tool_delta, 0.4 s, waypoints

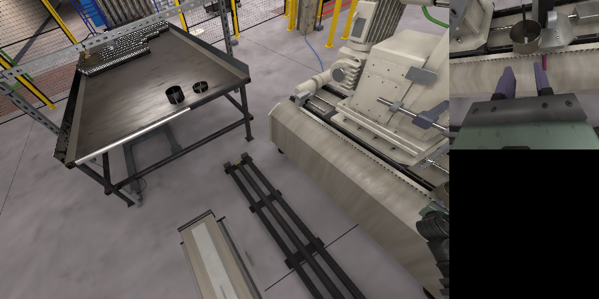R 693 849 281, 76 44 48, 53 0 -85, 36. Base. Camera 1525, -15 75 64, 98 19 0

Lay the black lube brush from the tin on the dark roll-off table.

R488500506500502500500 B500500500
